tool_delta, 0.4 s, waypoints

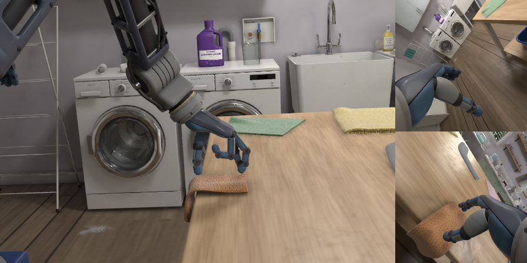R 23 278 930, 1 100 0, 100 -1 3, 65, tips 13 1 104, 19 80 107, 5 78 105, -9 34 55. L -370 103 961, 0 100 0, -7 0 -100, 81, tips 13 10 103, 18 -89 104, 3 -89 105, -11 -90 102. Camera 318, -1 22 98, 100 6 0

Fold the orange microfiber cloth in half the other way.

R501497514500500503501t500500500i501500498m500501500r500500501 L500500500
